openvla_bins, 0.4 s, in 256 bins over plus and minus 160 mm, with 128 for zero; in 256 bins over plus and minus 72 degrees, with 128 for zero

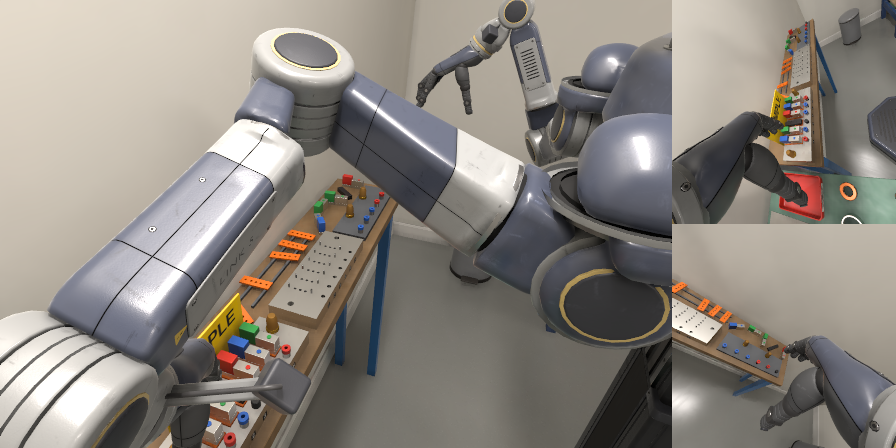R 258 -282 957, -2 85 52, -88 -26 39, 96, tips 15 -12 123, 21 106 124, 4 106 125, -13 107 122, -28 104 102. L -130 198 384, -2 85 52, 12 52 -85, 96, tips 15 12 123, 21 -106 124, 4 -106 125, -13 -107 122, -28 -104 102. Base. Camera 581, 2 -85 -52

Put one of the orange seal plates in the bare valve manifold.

128 128 125 128 128 128 255 128 128 128 128 128 128 128 128 128 128 128 128 128 128 128 128 130 126 128 128 128 255 128 128 128 128 128 128 128 128 128 128 128 128 128 128 128 145 95 132
